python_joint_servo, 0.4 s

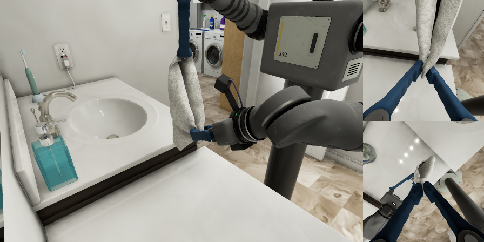R joints 113 -4 -89 43 -123 134 31, 605 39 1208, 1 0 -100, -52 -85 0, 3. L joints 64 45 -62 87 -81 71 -78, 603 98 1013, 8 -85 -52, -100 -9 0, 5. Camera 873 480 1301, -44 -76 -47, -86 51 -3
right.servo_j([1.971, -0.074, -1.557, 0.749, -2.153, 2.336, 0.548])
right.gripper.move(0.003)
left.servo_j([1.122, 0.784, -1.081, 1.511, -1.418, 1.246, -1.368])
left.gripper.move(0.005)

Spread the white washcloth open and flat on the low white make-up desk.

right.servo_j([1.979, -0.079, -1.564, 0.747, -2.149, 2.353, 0.545])
right.gripper.move(0.000)
left.servo_j([1.109, 0.784, -1.072, 1.515, -1.400, 1.243, -1.374])
left.gripper.move(0.029)
